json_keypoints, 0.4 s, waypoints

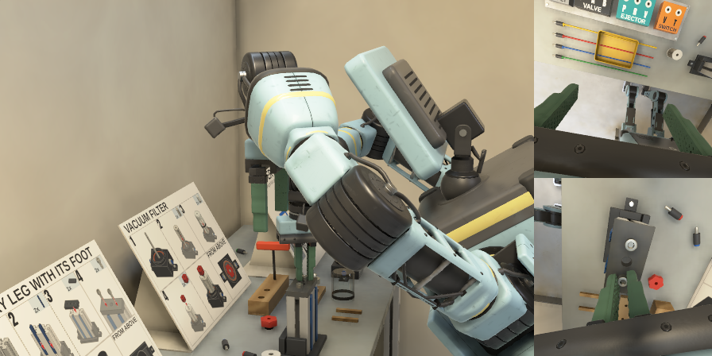R 447 -114 156, 1 0 -100, 91 41 1, 12. L 410 264 385, 0 -1 -100, 0 -100 1, 110. Base. Camera 110 1341 679, 27 -94 -21, -96 -27 -2
{"right": {"points": [446.2, -114.3, 275.7, 432.9, -120.5, 155.6, 461.9, -107.5, 155.9]}, "left": {"points": [410.4, 264.9, 505.1, 410.5, 199.2, 385.5, 410.5, 329.2, 384.8]}, "base": [0.0, 0.0, 0.000]}

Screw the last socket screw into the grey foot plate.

{"right": {"points": [446.1, -115.4, 274.9, 424.2, -118.4, 154.7, 470.6, -112.2, 155.2]}, "left": {"points": [410.4, 263.6, 505.4, 410.5, 198.5, 385.4, 410.4, 328.5, 385.4]}, "base": [-0.2, -0.1, 0.000]}
